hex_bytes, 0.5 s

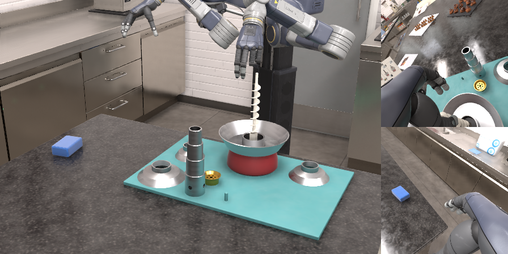R -190 442 1951, 3 91 -42, -100 0 -7, 96, tips 15 -12 123, 21 106 124, 4 106 125, -13 107 122, -28 104 102. L 154 455 1504, -5 100 -4, 20 5 98, 47, tips 15 -16 124, 23 -78 125, 6 -78 126, -10 -40 66, -21 -39 59. Base. Camera 776, 0 39 92, 100 0 0

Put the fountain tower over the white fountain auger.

7FE805801800800800000800800800800800800800800800800800800800800800B5972691C973A4F48B809800800800800800800800800800800800800800800800800800800
